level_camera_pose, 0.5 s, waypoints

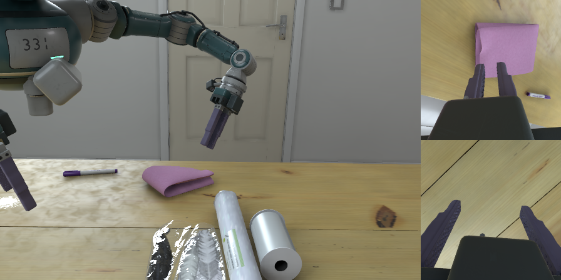R -308 315 613, 22 95 21, 70 0 -72, 80. L 3 362 1002, -38 84 -39, -60 -54 -59, 16. Camera 452, 1 33 94, 100 -2 0
R423579403522595521570500428080 L501591501462584461440446441016

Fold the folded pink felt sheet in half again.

L485593482484597484425477438002
